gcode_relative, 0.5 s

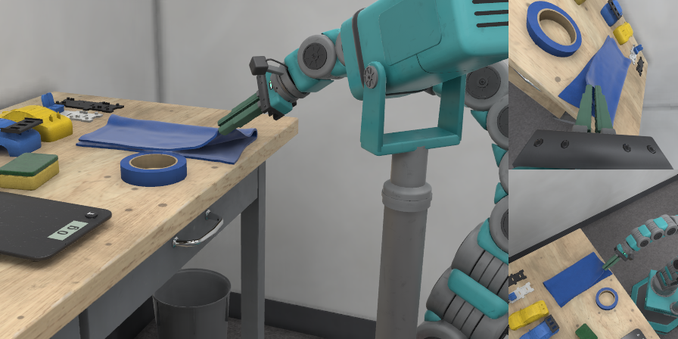R 452 194 962, 59 54 -60, 78 -20 59, 5. Camera -732 643 1325, 87 -37 -33, -39 -92 0

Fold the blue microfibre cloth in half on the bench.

G91 G1 X-23.7 Y5.0 Z-15.6 A-0.8 B-1.5 C2.0 S6.7
